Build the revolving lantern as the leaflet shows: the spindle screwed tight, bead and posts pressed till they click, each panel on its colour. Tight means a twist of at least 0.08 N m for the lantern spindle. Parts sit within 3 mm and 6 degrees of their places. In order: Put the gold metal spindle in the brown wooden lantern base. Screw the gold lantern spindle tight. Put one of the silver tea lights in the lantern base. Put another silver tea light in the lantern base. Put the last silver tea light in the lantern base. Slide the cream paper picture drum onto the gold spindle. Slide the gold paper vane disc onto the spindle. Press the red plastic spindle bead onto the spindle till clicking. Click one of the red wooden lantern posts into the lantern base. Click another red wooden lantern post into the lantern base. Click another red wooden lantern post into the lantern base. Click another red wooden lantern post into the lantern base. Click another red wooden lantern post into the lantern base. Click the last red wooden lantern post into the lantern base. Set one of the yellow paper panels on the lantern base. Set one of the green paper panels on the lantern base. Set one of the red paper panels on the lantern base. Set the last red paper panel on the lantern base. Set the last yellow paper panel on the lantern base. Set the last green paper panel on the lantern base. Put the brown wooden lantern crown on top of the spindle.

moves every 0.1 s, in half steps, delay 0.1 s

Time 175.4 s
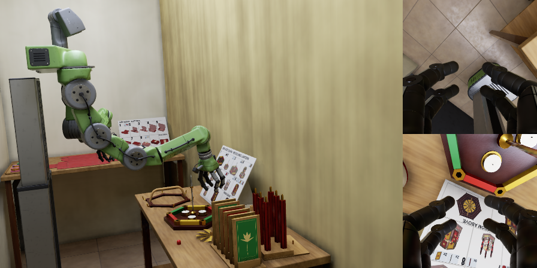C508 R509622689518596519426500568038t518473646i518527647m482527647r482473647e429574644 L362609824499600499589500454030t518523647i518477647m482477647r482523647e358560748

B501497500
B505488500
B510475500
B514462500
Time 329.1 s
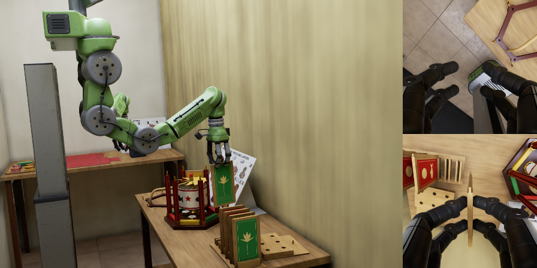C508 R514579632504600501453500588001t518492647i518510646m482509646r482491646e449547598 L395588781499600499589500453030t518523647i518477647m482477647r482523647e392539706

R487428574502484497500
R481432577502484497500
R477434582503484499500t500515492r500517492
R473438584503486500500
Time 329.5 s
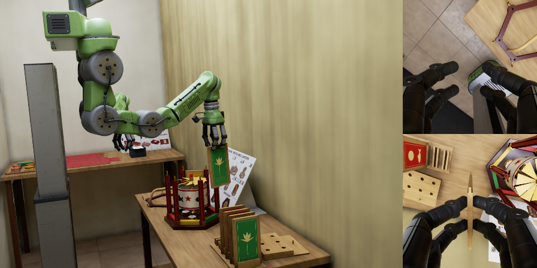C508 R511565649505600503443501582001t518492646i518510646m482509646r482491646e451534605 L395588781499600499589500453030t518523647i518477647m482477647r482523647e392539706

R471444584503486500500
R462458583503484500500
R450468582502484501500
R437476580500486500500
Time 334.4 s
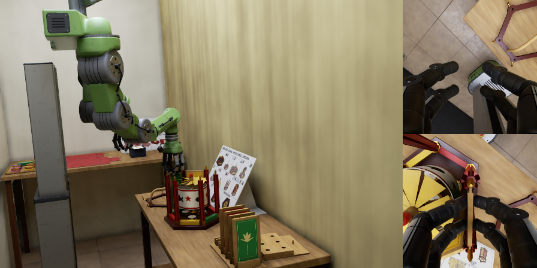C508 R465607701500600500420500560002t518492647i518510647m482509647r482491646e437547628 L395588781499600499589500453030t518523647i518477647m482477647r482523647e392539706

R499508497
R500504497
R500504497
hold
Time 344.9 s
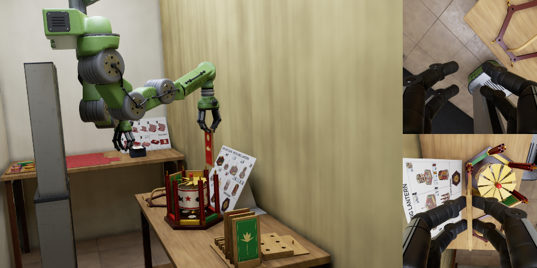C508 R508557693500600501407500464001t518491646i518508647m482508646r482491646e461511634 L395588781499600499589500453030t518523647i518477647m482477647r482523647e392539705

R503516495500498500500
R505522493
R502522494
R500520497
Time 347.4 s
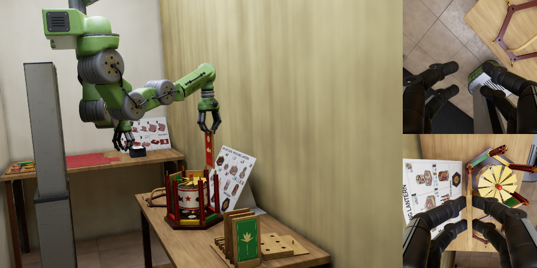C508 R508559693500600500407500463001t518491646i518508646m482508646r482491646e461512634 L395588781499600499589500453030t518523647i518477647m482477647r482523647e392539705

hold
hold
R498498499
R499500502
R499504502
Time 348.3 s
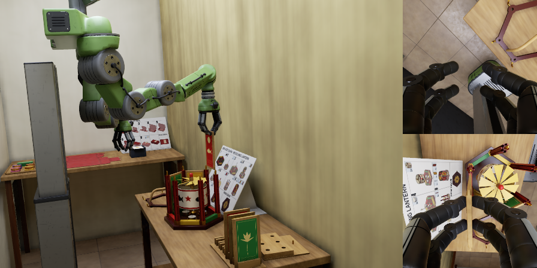C508 R509562694500600500407500463001t518491646i518508646m482508646r482491646e461513634 L395588781499600499589500453030t518523647i518477647m482477647r482523647e392539705

R498514496
R498510496
R497508498
R498506496
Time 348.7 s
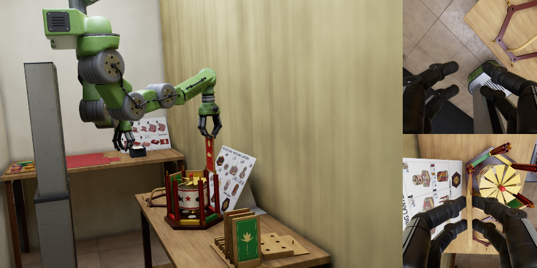C508 R509565694500600500407500463001t518491646i518508646m482508646r482491646e461515634 L395588781499600499589500453030t518523647i518477647m482477647r482523647e392539705

R498508496
R498508496
R498508496
hold
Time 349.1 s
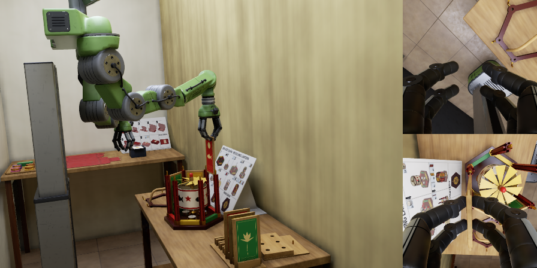C508 R508567694500600500407500463001t518491646i518508646m482508646r482491646e461517634 L395588781499600499589500453030t518523647i518477647m482477647r482523647e392539705

hold
hold
hold
R496510495t500513494i500482492m500483492r500518491
R496526495t500512494i500485493m500486493r500516492
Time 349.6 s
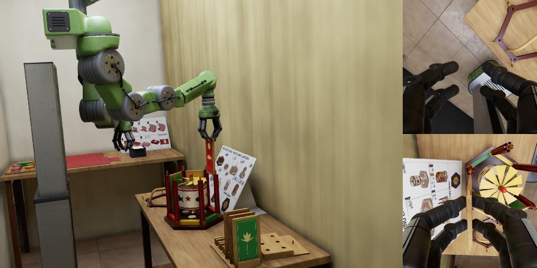C508 R508567694500600500407500463001t518491646i518508646m482508646r482491646e461517634 L395588781499600499589500453030t518523647i518477647m482477647r482523647e392539705

R498546496t500510495i500486494m500487494r500514493
R500562497i500487494m500488495r500513494
R501574498t500509496i500488495m500489495r500512495
R501584498m500489496r500511495
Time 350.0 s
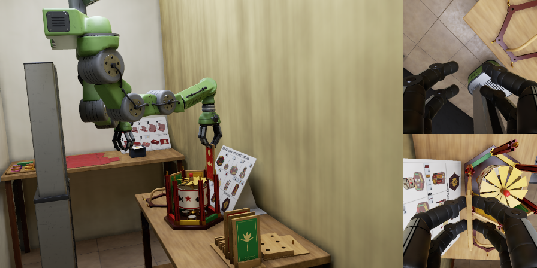C508 R508579694500600499407500463002t518491646i518509647m482509646r482491646e461524633 L395588781499600499589500453030t518523647i518477647m482477647r482523647e392539705

R498586499t500508496i500489495m500490496
R498588496t500507497r500510496
R501578496
R501562496r500510496
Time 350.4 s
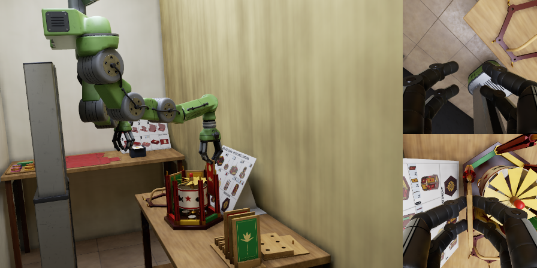C508 R508597694500600499407499463002t518491646i518509647m482509647r482491646e461531634 L395588781500600499589500453030t518523647i518477647m482477647r482523647e392539705

R499548494
R501534496i500489496m500490496r500509496
R500522497
R500512497
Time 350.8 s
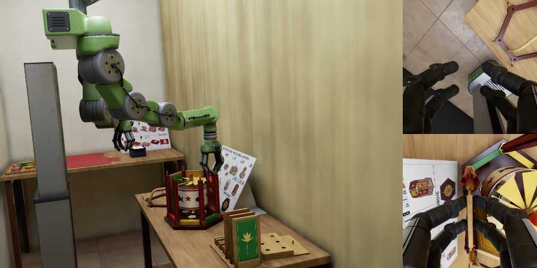C508 R508607694500600499407500463002t518491646i518510647m482509647r482491646e461533634 L395588781499600499589500453030t518523647i518477647m482477647r482523647e392539705

R500508497
R500504497
hold
hold
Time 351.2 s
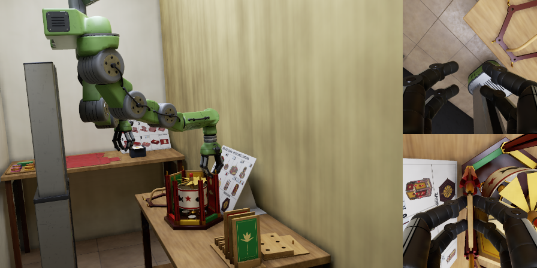C508 R508608694500600500407500463002t518491646i518510647m482509647r482491646e461533634 L395588781499600499589500453030t518523647i518477647m482477647r482523647e392539705

Rt500503499i500494498m500495498r500505498
Rt500501500i500499500m500499500r500501500
Rt500499500i500501500m500501500r500499500
R498498496t500498500i500502500m500501500r500498500
R497482493t500497500m500502500r500498500
R497460493502498501500t500497500i500502500m500503500r500497500
R497452491502486501500t500493500i500508500m500508500r500492500
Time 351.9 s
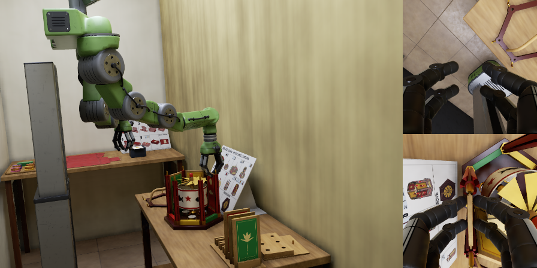C508 R508604693500600500407500463008t518488647i518512647m482512647r482488646e460533632 L395588781499600499589500453030t518523647i518477647m482477647r482523647e392539705

R495456487500472500500i500507499r500493500
R496462478498460499500t500495500m500505499
R500468468498450499500e495486482
R505476462499442502500
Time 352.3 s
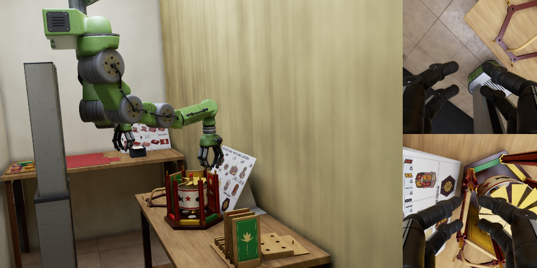C508 R508596689501600500421501438021t518481647i518519647m482519646r482482646e458532629 L395588781499600499589500453030t518523647i518477647m482477647r482523647e392539705

R509482460499440502500
R511488452500440500500
R513494446500440500500
R514496444500440500500
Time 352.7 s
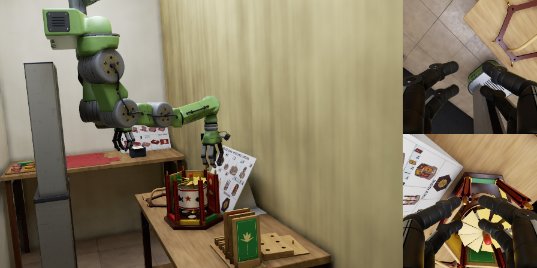C508 R511594679500600501456501410022t518481647i518519647m482519646r482481646e458532622 L395588781499600499589500453030t518523647i518477647m482477647r482523647e392539706

R514498444500442500500
R517502444499440502500
R521504442497440500500
R520504446498444499500
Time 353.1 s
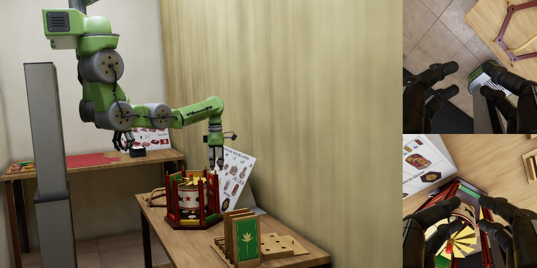C508 R515594668500600500498500400022t518481647i518519647m482519646r482481646e457532616 L395588781499600499589500453030t518523647i518477647m482477647r482523647e392539706

R517504451500450500500
R513504460500460500500
R511504471500470500500
R504502483500484500500
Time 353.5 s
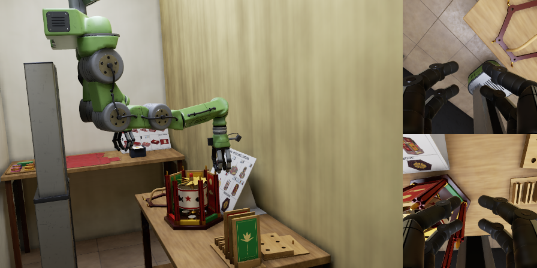C508 R518595659500600500529500404022t518481647i518519647m482519646r482481646e458532611 L395588781499600499589500453030t518523647i518477647m482477647r482523647e392539706

hold
hold
hold
hold
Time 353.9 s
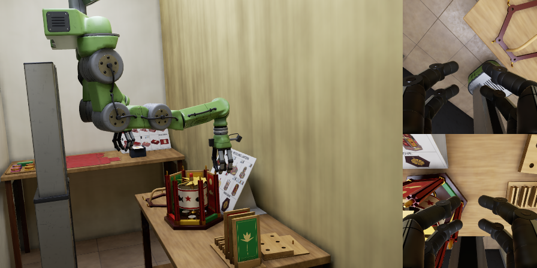C508 R519595659500600500531500405022t518481647i518519647m482519646r482481646e458532611 L395588781499600499589500453030t518523647i518477647m482477647r482523647e392539706

hold
hold
R498500499
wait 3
B496498500
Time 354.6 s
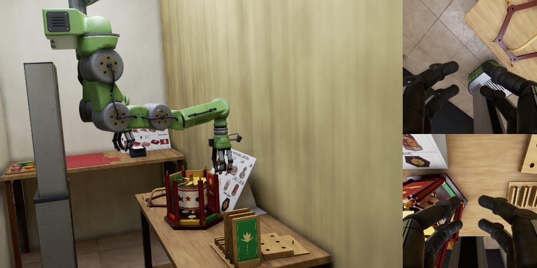C508 R519596659500600500531500405022t518481647i518519647m482519646r482481646e458532611 L395588781499600499589500453030t518523647i518477647m482477647r482523647e392539706

B484494500
B470488499
B462485499
B463486499
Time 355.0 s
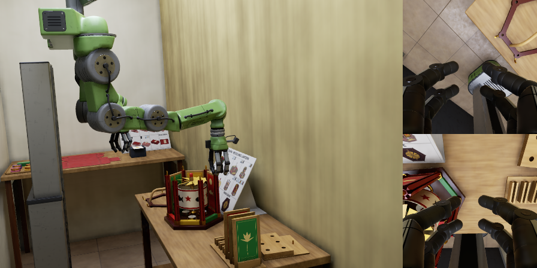C508 R511596652499600500531500405022t518481647i518519647m482519646r482481646e448532603 L387588775499600499588500453030t518523647i518477647m482477647r482523647e383539698

B472489500
hold
hold
hold
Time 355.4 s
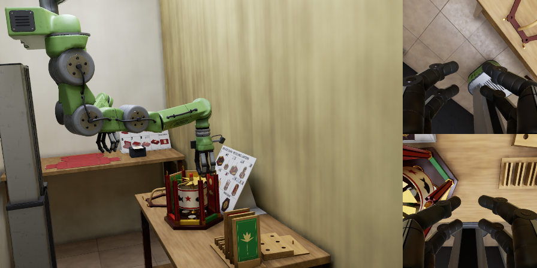C508 R502594645501600501531501405022t518481647i518519647m482519646r482481646e443532599 L378586767500600500588500453030t518523647i518477647m482477647r482523647e377539694

hold
hold
hold
hold
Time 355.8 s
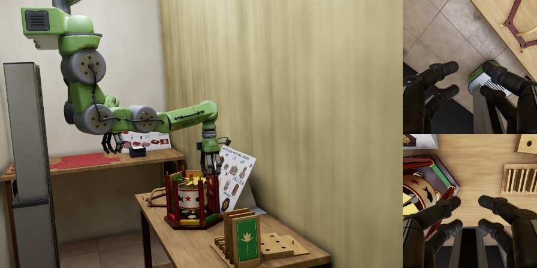C508 R505596648500600500531500405022t518481647i518519647m482519646r482481646e443532599 L382588770499600499588500453030t518523647i518477647m482477647r482523647e377539694

hold
R503502499
hold
R507502497 L503502502
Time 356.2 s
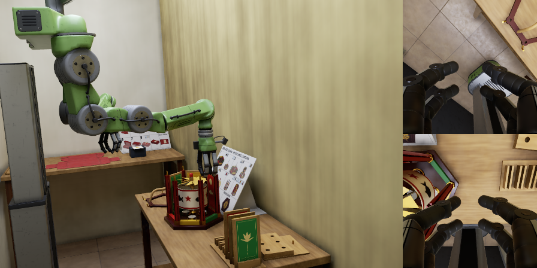C508 R504595647500600500531500405022t518481647i518519647m482519646r482481646e443532599 L380587769500600499588500453030t518523647i518477647m482477647r482523647e377539694

R511500474
R516500445
R520508419
R527516402
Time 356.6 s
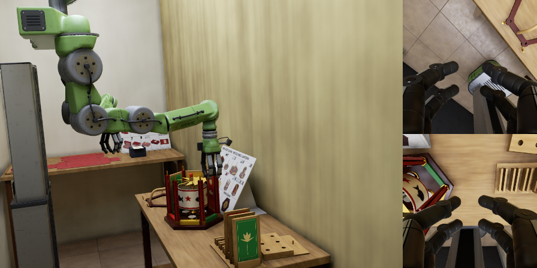C508 R508596637500600501531501405022t518481647i518519647m482519646r482481646e443533595 L380588769499600499588500453030t518523647i518477647m482477647r482523647e377539693

R535520397
R541518399
R544516401
R541516402
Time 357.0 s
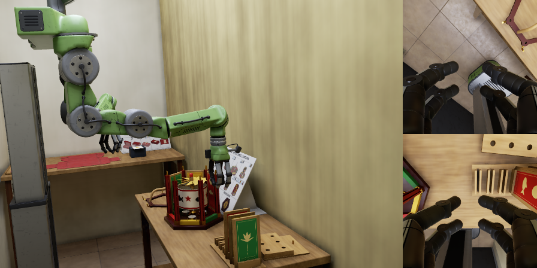C508 R516601616499600501531501405022t518481647i518519647m482519646r482481646e445535586 L381588769499600499588500453030t518523647i518477647m482477647r482523647e377539694

R539516401
R536516399
R533514403
R530516414
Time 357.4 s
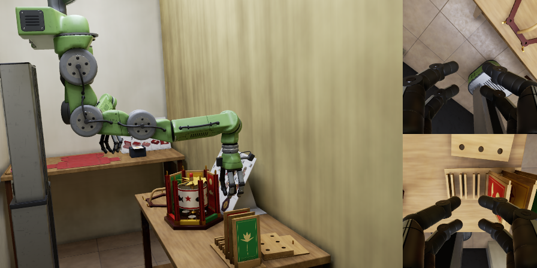C508 R525604595499600501531501405022t518481647i518519647m482519646r482481646e450535579 L380588769500600499588500453030t518523647i518477647m482477647r482523647e377539694

R522520440
R512522465
R505516482
R501508491
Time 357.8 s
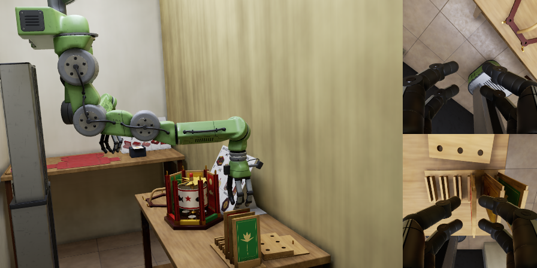C508 R529609586499600501531501405022t518481647i518519647m482519646r482481646e453536576 L381588769499600499588500453030t518523647i518477647m482477647r482523647e377539694

hold
R497500498
L499498497
hold
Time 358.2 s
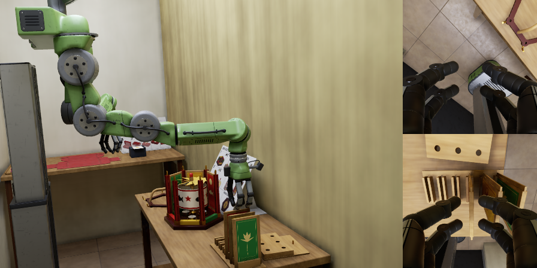C508 R529609586500600500531500405022t518481647i518519647m482519646r482481646e453536576 L381588769499600499588500453030t518523647i518477647m482477647r482523647e377539694

hold
hold
R498502499
R498504499
hold
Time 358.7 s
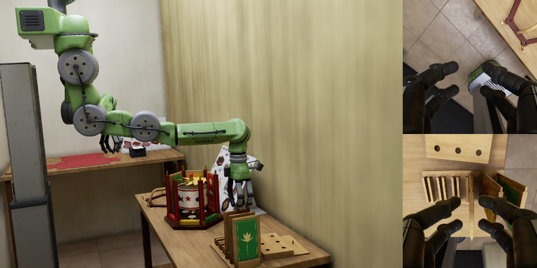C508 R529610586500600500531500405022t518481647i518519647m482519646r482481646e453536576 L381588769499600499588500453030t518523647i518477647m482477647r482523647e377539694

R498500499
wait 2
R497510498500502500500t500504500i500497500m500497500r500503500
R495522497500504500500t500505500i500495500m500496500r500504500
R496524495t500505500m500496500r500504500
